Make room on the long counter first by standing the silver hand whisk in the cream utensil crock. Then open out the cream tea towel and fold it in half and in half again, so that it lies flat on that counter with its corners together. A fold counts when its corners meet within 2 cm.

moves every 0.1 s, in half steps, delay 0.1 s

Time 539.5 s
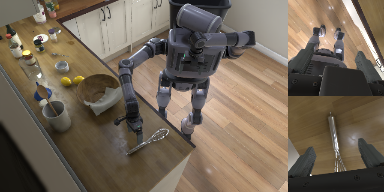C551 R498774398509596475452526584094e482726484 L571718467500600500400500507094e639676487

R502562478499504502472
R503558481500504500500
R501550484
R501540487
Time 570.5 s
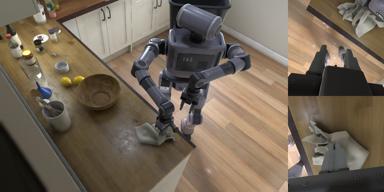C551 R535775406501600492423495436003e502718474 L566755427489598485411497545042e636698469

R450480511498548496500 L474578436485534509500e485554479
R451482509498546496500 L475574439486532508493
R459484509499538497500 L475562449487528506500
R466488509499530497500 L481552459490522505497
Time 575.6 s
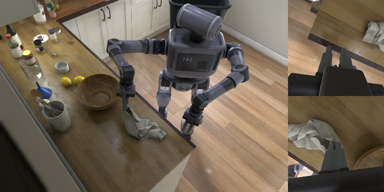C551 R481747431492597479400492501003e465710510 L569775410481596478416495554020e638713463

R460572492511496498500 L529490502507484497500
R467572493511494498500 L529492502507484497500
R468570494509494496500 L529492502507484497500
R470570495509496496500 L528490501508484495500
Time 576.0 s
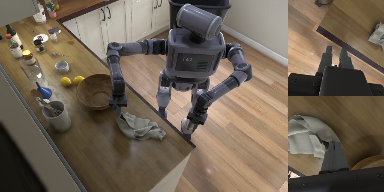C551 R471765428495599488400494496003e465717506 L576773410485597481409494541020e642710463

R469570497509496496500 L529490499508484495500
R470570495509496496500 L529492499508484498500
R470568495511496498500 L528492501508484498500
R474558496508496498500 L524492503507486497500
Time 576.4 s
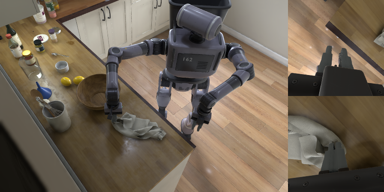C551 R466778427498600494400498493003e466721503 L582771410489598485405494531020e644709463

R479548496507496497500 L519494500504488498500
R485532498 L513496501504492498500
R492518497503500499500 L507498500
R497508498
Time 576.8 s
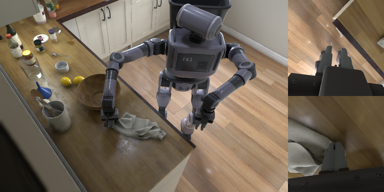C551 R461789426500600499400500490003e468726499 L586770410492599487403495522020e646708463

L502500501
hold
hold
R500500500500500500527
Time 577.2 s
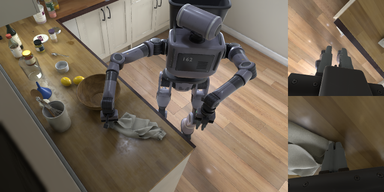C551 R461790426500600500400500490003e469726498 L586770410492599488403495522020e646708463

R500500500
hold
hold
hold
hold
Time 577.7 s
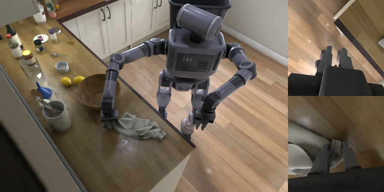C551 R461790426500600500400500490030e469726498 L586770410492599488403495522020e646708463

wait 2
R506486502499498502500
R513468501496494502500e494476513
R529444499493490503500
R545428500491488504500
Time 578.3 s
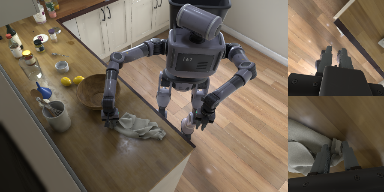C551 R462787426499600499401499488030e468724499 L586770410492599488403495522020e646708463

R565436494491486504500
R583452489493482503500
R598468484496478502500
R605476484497478501500
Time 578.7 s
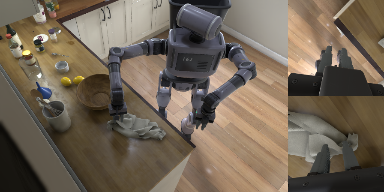C551 R475774425497600492403495478030e467718501 L586769411492599488403495522020e646708463

R606480482497478501500
R606482482498478499500
R605494484500478500500e539486461
R604506485503478499500e545488460
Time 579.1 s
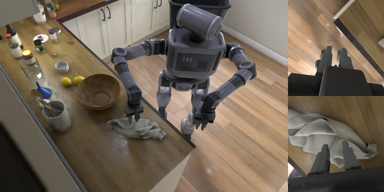C551 R497769421497599489408493462030e473715495 L586770410492599488403495522020e646708463

R603520487506478499500e549496456
R602530489508480498500
R599536489507480500500
R596538490507480500500
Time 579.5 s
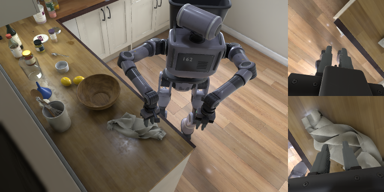C551 R519772419499600493415496448030e484714485 L586769410492599488403495522020e646708463

R586532491507482500500
R571526493507486500500
R548518495504490498500
R528512497503494499500
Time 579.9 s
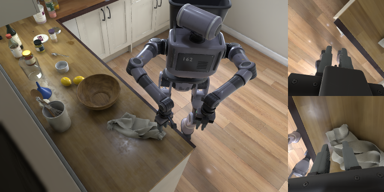C551 R538779417499600499422499437030e496718477 L586770410492599488403495522020e646708463

R511504498
R503502499500498500500
hold
hold
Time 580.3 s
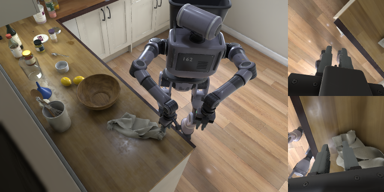C551 R542781416500600500424500435030e499719475 L586770410492599488403495522020e646708463

R497508501500502500500
R496518500500504500500
R492534497500506500500
R490544496500508500500
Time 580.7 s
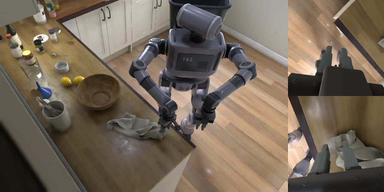C551 R541783417500600500423500436030e499720475 L586769410492599488403495522020e646708463

R493544500
R497536501
R498528499
R498524499
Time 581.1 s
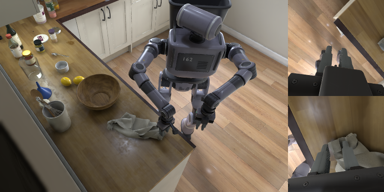C551 R540791416500600500421500439030e499724474 L586770410492599488403495522020e646708463

R500518500
R500510500
hold
R500502500500502500497
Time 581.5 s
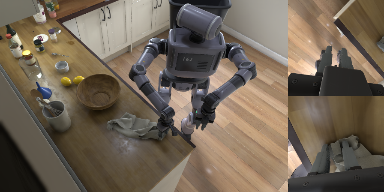C551 R540795416500600500421500438030e499726474 L586770410492599488403495522020e646708463

hold
hold
R500502500500500500508
hold
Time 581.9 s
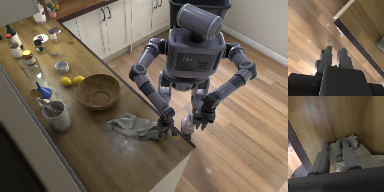C551 R540795416500600500421500439029e499726474 L586770410492599488403495522020e646708463

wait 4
R500502500500500500490
R501502498500500500490
R500502500500500500490
hold
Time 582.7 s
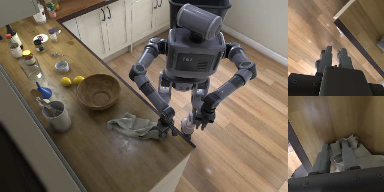C551 R540795416500600500421500439028e499726474 L586769410492599488403495522020e646708463

R500502500500500500490
R501500498500500500491
R500500500501500498495
hold
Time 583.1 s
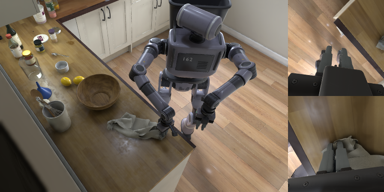C551 R540795416500600500421500439005e499726474 L586770410492599488403495522020e646708463

hold
hold
hold
R500500500500500500490
hold
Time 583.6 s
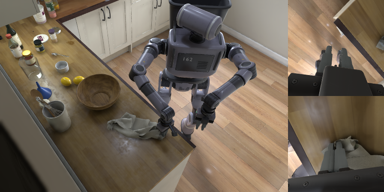C551 R540796416500600500421500439005e499726474 L586770410492599488403495522020e646708463

hold
R497498501
R496492502
R493484500
R490478501500502500500
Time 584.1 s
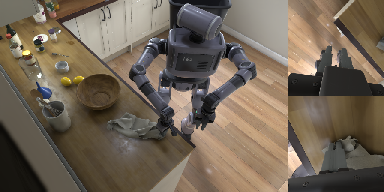C551 R539795416500600500421500439003e498726474 L586770410492599488403495522020e646708463

R486470500
R485464502500504500500
R485466502e489478510
R487474501500502500500e493480507
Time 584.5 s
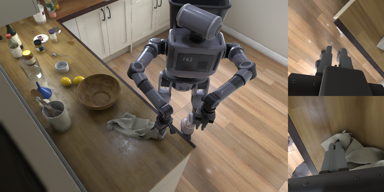C551 R536789416500600500420500441003e496723476 L586770410492599488403495522020e646708463

R493482500500502500500
R496490500
hold
R498498499
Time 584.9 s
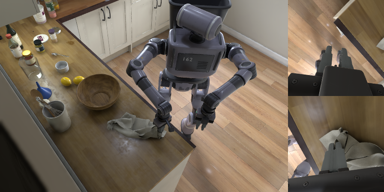C551 R534784417500600500419500442003e495720477 L586770410492599488403495522020e646708463

hold
hold
R499500502500502500500 L494500501500502500500
R496498502 L488502504497506501500
